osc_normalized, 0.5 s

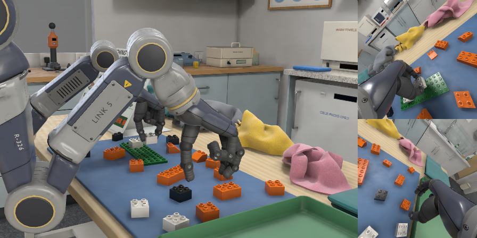R 431 -279 98, 0 0 -100, 99 -14 0, 52, tips 15 13 124, 24 80 125, 6 80 125, -10 40 66, -21 40 60. L 500 87 68, 0 -1 -100, -100 0 0, 11, tips 15 -28 125, 15 -63 126, 7 -45 63, -10 -42 56, -22 -42 51. Base. Camera 44 -829 338, 50 84 -22, 86 -51 2

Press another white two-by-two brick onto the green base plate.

[0.000, 0.000, 0.000, 0.000, 0.000, 0.000, -0.09, 0.000, 0.000, 0.000, 0.000, 0.000, 0.000, 0.000, 0.000, 0.000, 0.000, 0.000, 0.000, 0.000, 0.000, 0.000, -0.051, -0.080, -0.147, 0.006, 0.004, -0.056, 1.00, 0.000, 0.000, 0.000, 0.000, 0.000, 0.000, 0.000, 0.000, 0.000, 0.000, 0.000, 0.000, 0.000, 0.000, 0.000, 0.000, 0.000, 0.000]
